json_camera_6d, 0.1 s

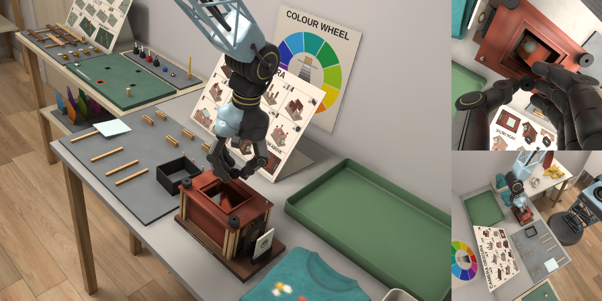R 24 42 950, -10 80 59, -96 -22 14, 21, tips 0 -22 176, 30 16 177, 0 22 178, -30 17 177. Camera 768, 10 -80 -59
{"arm": {"position": [0.024, 0.042, 0.950], "rotation": [-0.244, 0.554, -0.796, -0.964, -0.225, 0.140], "gripper": 0.021, "thumb": [0.000, -0.022, 0.176], "index": [0.030, 0.016, 0.177], "middle": [0.000, 0.022, 0.178], "ring": [-0.030, 0.017, 0.177]}}

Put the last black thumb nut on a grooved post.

{"arm": {"position": [0.062, 0.060, 0.935], "rotation": [0.031, 0.597, -0.802, -0.995, -0.058, -0.081], "gripper": 0.006, "thumb": [0.000, -0.015, 0.174], "index": [0.030, 0.015, 0.178], "middle": [0.000, 0.014, 0.176], "ring": [-0.030, 0.016, 0.177]}}
